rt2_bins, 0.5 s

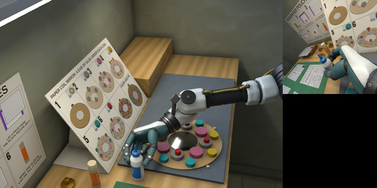R 529 -258 65, 39 82 -41, 90 -43 0, 34, tips 15 21 125, 24 69 125, 6 70 126, -10 40 66, -22 39 59. Base. Camera 553 383 684, -7 -85 -53, -99 12 -7

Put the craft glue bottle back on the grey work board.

0 128 128 128 128 128 128 215 130 143 124 127 123 126 128 122 126 128 128 126 129 129 126 128 128 128
